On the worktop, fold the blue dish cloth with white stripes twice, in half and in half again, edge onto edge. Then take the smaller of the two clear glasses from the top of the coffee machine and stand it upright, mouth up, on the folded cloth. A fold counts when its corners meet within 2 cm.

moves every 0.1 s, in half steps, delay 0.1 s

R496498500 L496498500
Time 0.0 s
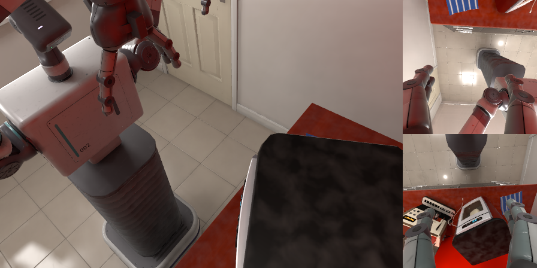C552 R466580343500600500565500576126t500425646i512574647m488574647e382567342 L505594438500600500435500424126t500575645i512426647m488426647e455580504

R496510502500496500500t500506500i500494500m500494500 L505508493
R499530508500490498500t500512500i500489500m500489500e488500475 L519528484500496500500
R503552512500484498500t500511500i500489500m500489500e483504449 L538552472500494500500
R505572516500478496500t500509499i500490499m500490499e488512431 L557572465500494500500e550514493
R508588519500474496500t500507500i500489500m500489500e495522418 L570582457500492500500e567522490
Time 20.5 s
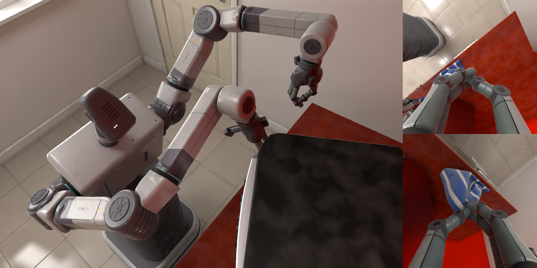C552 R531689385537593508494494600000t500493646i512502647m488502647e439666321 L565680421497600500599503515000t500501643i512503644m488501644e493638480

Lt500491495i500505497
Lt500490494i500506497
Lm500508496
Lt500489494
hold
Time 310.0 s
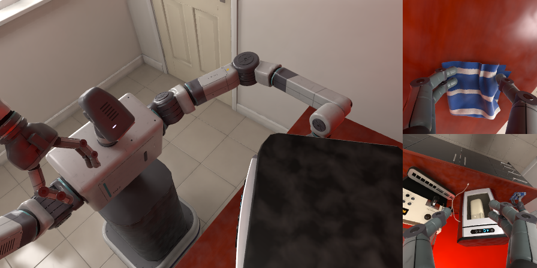C552 R424626324547587482536500593069t500456646i512543646m488543647e349640282 L580734395502600499409502541072t500558646i512469647m488469646e526684473

Lt500508499
hold
hold
L496496500t500499500
L496486500t500483500i500505500m500505500
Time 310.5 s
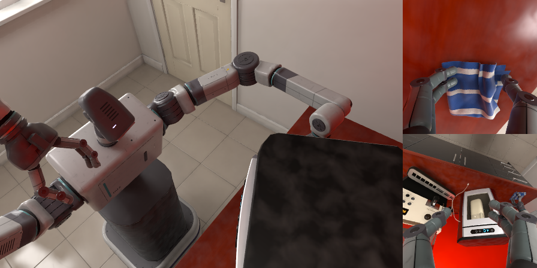C552 R424626324547587482536500593069t500456646i512543646m488543647e349640282 L580734396502600499409502541081t500567645i512469647m488469646e525684474

L496474500t500478500
L496460502t500480500e503482492
L492452505500498500500t500485500m500502500
L485464509500480500500t500489500
L477484516500460500500t500488500
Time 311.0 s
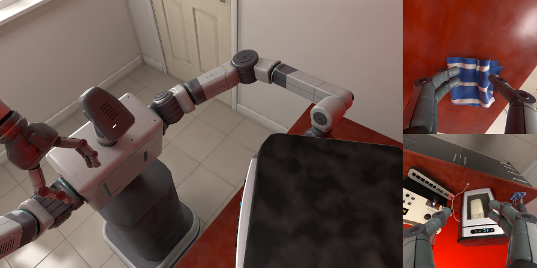C552 R424625324547586482536500593069t500456646i512543646m488543647e349640282 L579726396502600499408502538050t500541646i512474646m488474646e525682474

L474496522500450500500t500488500
L474498524500448500500t500495499i500505499m500505499
L478504520500460500500t500487496i500512497m500512497
L485510511500478500500t500499500i500500501m500500501
L492516503502492500500t500499501i500496501m500495501
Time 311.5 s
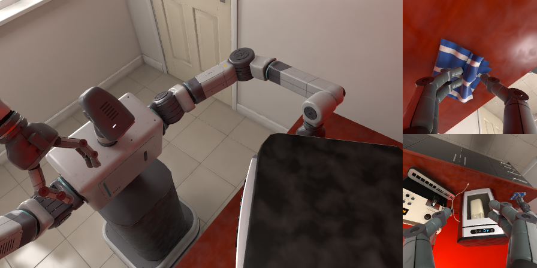C552 R424626324547587482536500593069t500456646i512543646m488543647e349640282 L573726401502600499400502500027t500525644i512481645m488481645e522684480

L498518498
L500518498500500500500i500497500
L500518498m500499500
L500518498
L500516498
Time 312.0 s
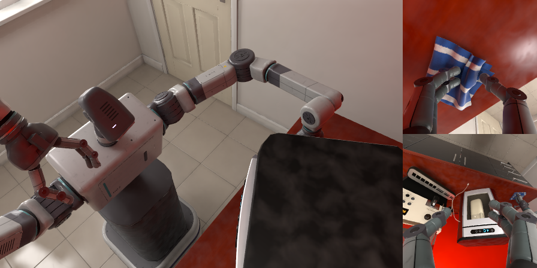C552 R424626324547587482536500593069t500456646i512543646m488543647e349640282 L573732401502600500400502498035t500527645i512475646m488474646e522685481

L500508498
hold
hold
L500492500
L502484500
